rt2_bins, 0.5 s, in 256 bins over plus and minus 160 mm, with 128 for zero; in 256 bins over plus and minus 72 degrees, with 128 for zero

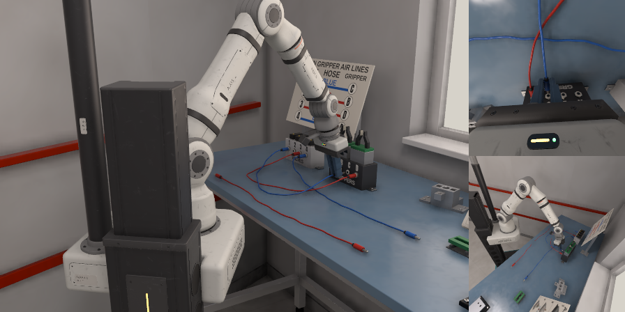R 515 -353 54, 17 -20 -97, 77 64 0, 11. Base. Camera -984 -328 539, 94 19 -28, 19 -98 -2

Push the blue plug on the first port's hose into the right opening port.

0 132 124 128 128 128 128 255 128 128 128
